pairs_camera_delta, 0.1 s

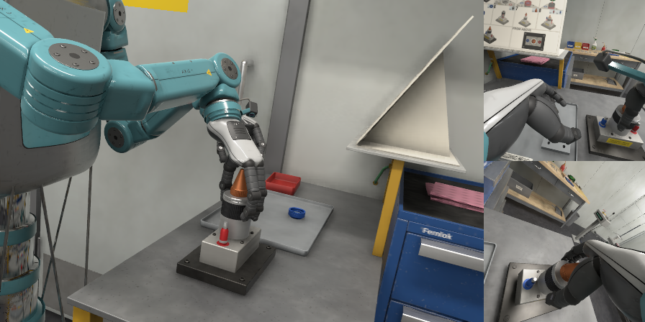R -8 71 701, -14 96 24, 50 27 -82, 68, tips 15 5 124, 24 88 125, 6 88 125. L -3 -5 860, -2 85 -53, -98 -11 -14, 35, tips 15 -12 124, 15 -81 125, 6 -43 74. Base. Camera 347, 14 -96 -23

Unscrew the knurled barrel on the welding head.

R: position x=+1 y=+0 z=+0 rotation rx=-0.1 ry=+1.0 rz=+0.2 grip=-4 thumb thumb_x=+0 thumb_y=+3 thumb_z=+0 index index_x=+0 index_y=-3 index_z=+0 middle middle_x=+0 middle_y=-3 middle_z=+0 | L: position x=+0 y=+0 z=+0 thumb thumb_x=+0 thumb_y=+0 thumb_z=+0 index index_x=+0 index_y=-1 index_z=+0 middle middle_x=+0 middle_y=-1 middle_z=+0 | base forward=+0 left=+0 turn_left=+0.0
